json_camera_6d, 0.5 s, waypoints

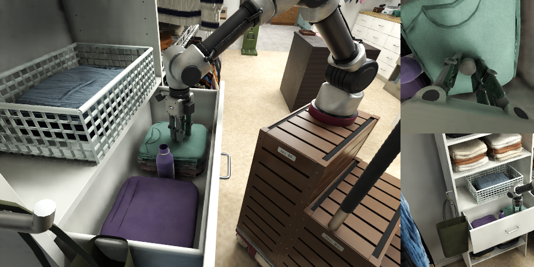R -69 -4 740, -3 80 59, 60 -46 65, 32. Camera 1321, 3 -80 -59
{"arm": {"position": [-0.069, -0.004, 0.740], "rotation": [-0.799, -0.375, 0.470, 0.600, -0.460, 0.654], "gripper": 0.032}}

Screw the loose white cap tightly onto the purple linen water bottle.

{"arm": {"position": [-0.080, -0.045, 0.653], "rotation": [-0.647, -0.466, 0.603, 0.762, -0.368, 0.533], "gripper": 0.000}}
